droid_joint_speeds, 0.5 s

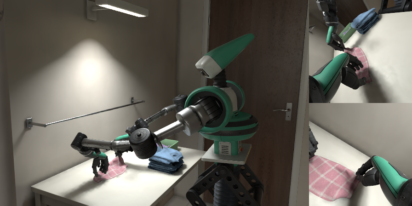R joints 83 16 -101 86 34 -62 95, 564 59 887, 12 15 -98, 99 -5 11, 0, tips 16 41 124, 22 51 126, 7 50 126, -12 47 122, -28 49 109. L joints 58 38 -48 52 -81 89 81, 538 263 863, 3 -9 -100, 21 98 -8, 32, tips 15 -23 124, 21 -70 126, 4 -70 125, -13 -71 122, -27 -73 109. Torso joints 295. Base. Camera -242 1321 1414, 42 -90 -15, -91 -42 1

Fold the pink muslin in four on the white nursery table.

[-0.02, -0.02, -0.01, -0.03, -0.02, 0.01, 0.01, 1.00, 0.000, 0.000, 0.000, 0.000, 0.000, 0.000, 0.000, 0.000, 0.000, 0.000, 0.000, 0.000, 0.000, 0.000, 0.000, -0.02, -0.08, -0.03, -0.13, -0.02, -0.06, -0.09, 0.67, 0.000, 0.000, 0.000, 0.000, 0.000, 0.000, 0.000, 0.000, 0.000, 0.000, 0.000, 0.000, 0.000, 0.000, 0.000, 0.000, 0.000, 0.000, 0.000]
